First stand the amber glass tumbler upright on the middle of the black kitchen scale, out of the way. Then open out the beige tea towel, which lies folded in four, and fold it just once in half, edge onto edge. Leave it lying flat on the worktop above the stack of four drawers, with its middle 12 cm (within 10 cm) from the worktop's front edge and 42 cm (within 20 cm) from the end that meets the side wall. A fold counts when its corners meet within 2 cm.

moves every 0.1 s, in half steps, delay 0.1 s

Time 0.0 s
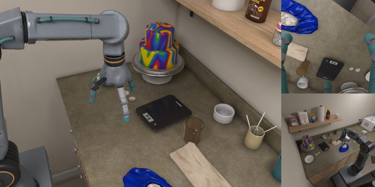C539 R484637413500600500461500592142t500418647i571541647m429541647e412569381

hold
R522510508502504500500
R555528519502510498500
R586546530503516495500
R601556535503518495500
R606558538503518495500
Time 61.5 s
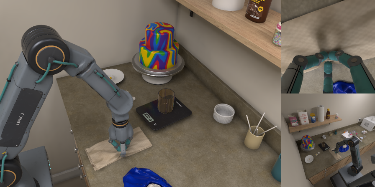C539 R485707422500600500594500467008t500491646i508505647m485509648e443583399

Rm510494497
Rm510494497
hold
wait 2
Rt500505500i495498500m501499500
hold
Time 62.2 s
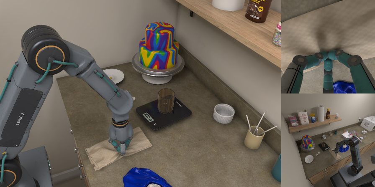C539 R485707422500600500594500467004t500491647i509504647m491506647e443583399

R498492502t500506500i494498500
R497476505t500507499i493497499
R497460507m504498498
R496448509t500511494i485491490m516491491
R496454509t500521486i473484478m527484481
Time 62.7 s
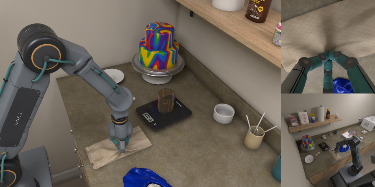C539 R484703423500600500594500467000t500495648i506504649m491506648e440581399

R497470505t500527480i465479467m533481472
Ri467479469
Ri467479469
hold
Rt500514491i480487485m518488488
hold
Ri480486484m519488487
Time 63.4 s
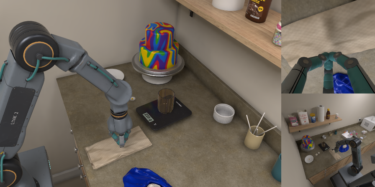C539 R484699424500600500594500467000t500495647i505504648m494503646e437579397

Rt500517489i478485482m521487485
Rt500518489i477485481m522487484
Rt500519487i475485479m523486482
Rt500520487i475484479m524486482
Rt500521487i474484478m525486481
Rt500523484i471482474m528484477
Rt500523485i472482475m527484478
Rt500522485
hold
hold
Rt500523485
Ri471482474m527484477
Ri472482475m527484478
hold
hold
Rt500522485i472483475
hold
Rt500523485i472482475
Rt500523484i471482474m528484477
Rm527484477
Rt500523485
Rt500523484i471482473m528484476
hold
hold
Rt500524483i470481472m529483475
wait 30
Rt500515490i479486482m520488485
Rt500495500i505501499m493504500
hold
Ri503501499
Rm493504500
Rm492505500
Rm492505500
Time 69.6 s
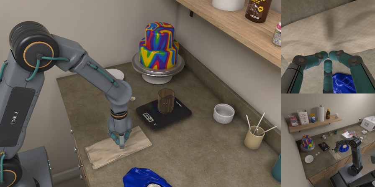C539 R484699424500600500594500467007t500490647i509505647m487508646e437579397

Rm490506501
Rm489506501
Rm489506501
Rm489506501
Rm488507500
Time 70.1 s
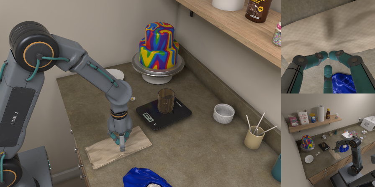C539 R484699424500600500594500467018t500490647i509505647m472516647e437579397

Rm489507500
Rm489506499
R498506500500492500500
R494518501498476498500
R489528504495462497500m498501500
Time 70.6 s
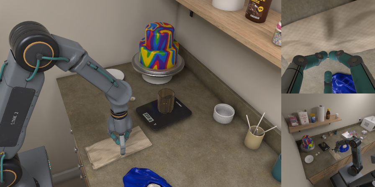C539 R484699424500600500595500469030t500490647i509505647m457524647e437579398

R489534504493456497500
R488534502493462497500
R492534502496476499500
R496526499
R498514498500496500500
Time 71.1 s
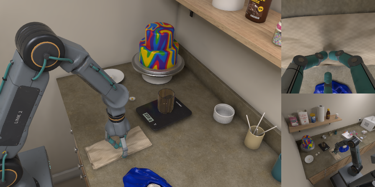C539 R482706425502600496600498493031t500490647i509505647m456525647e440582402

hold
hold
hold
Rm512494500
hold
Rm511494500
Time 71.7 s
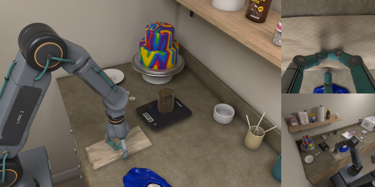C539 R482707425502600496600498494027t500491646i508505646m461523647e440582402

Rm510494500
Rm509494500
hold
hold
hold
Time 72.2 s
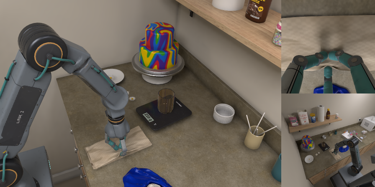C539 R482707425502600496600498494016t500491646i508505646m474515647e440582402

hold
Rm507496501
hold
Rm507496501
Rm509495499
Rm510495498
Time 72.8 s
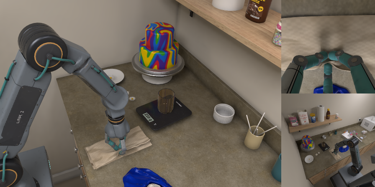C539 R482707425502600496600498494012t500491646i509505646m481511648e440582402

Rm510494497
Rm510494497
Rm508495497
hold
hold
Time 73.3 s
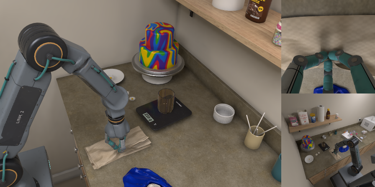C539 R482707425502600496600498494004t500490647i509504647m491505646e440582402

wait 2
Rt500505500i495499500m499500500
R500498500
R498484502t500506500i495498500
R497466507t500507499i494497499
R494452511t500507499i494496499m501499500
R494448511t500504498i497498498m502498499
